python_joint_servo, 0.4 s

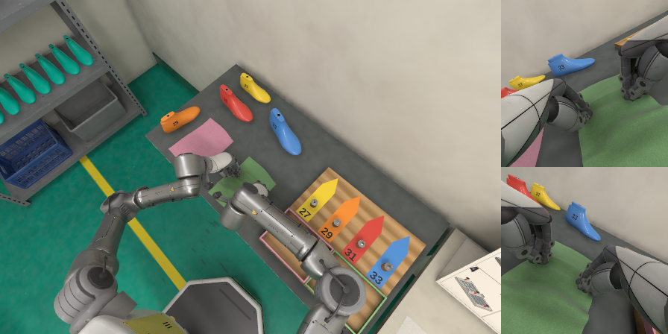R joints 82 17 -74 92 -138 83 -79, 582 160 18, 6 20 -98, 100 -8 4, 0, tips 19 53 134, 26 59 137, 7 50 133, -11 52 131. L joints 20 46 -18 127 40 -81 44, 594 271 18, 2 -20 -98, -100 9 -4, 0, tips 20 -57 129, 27 -62 136, 6 -52 131, -11 -58 132. Torso joints 605. Base. Camera 386 -86 978, 26 31 -91, 65 -76 -7
right.servo_j([1.437, 0.303, -1.284, 1.600, -2.407, 1.443, -1.381])
right.gripper.move(0.000)
right.move_thumb(0.019, 0.053, 0.134)
right.move_index(0.026, 0.059, 0.137)
right.move_middle(0.007, 0.050, 0.133)
right.move_ring(-0.011, 0.052, 0.131)
left.servo_j([0.356, 0.806, -0.311, 2.212, 0.694, -1.422, 0.777])
left.gripper.move(0.000)
left.move_thumb(0.020, -0.057, 0.129)
left.move_index(0.027, -0.062, 0.136)
left.move_middle(0.006, -0.052, 0.131)
left.move_ring(-0.011, -0.058, 0.132)
torso.move(0.605)
base.move(0.000, 0.000, 0.000)

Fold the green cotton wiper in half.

right.servo_j([1.434, 0.301, -1.285, 1.599, -2.408, 1.441, -1.378])
right.gripper.move(0.006)
right.move_thumb(0.017, 0.039, 0.135)
right.move_index(0.025, 0.062, 0.136)
right.move_middle(0.007, 0.061, 0.135)
right.move_ring(-0.011, 0.063, 0.131)
left.servo_j([0.351, 0.803, -0.311, 2.210, 0.697, -1.421, 0.779])
left.gripper.move(0.006)
left.move_thumb(0.017, -0.039, 0.135)
left.move_index(0.025, -0.062, 0.135)
left.move_middle(0.007, -0.062, 0.135)
left.move_ring(-0.011, -0.062, 0.132)
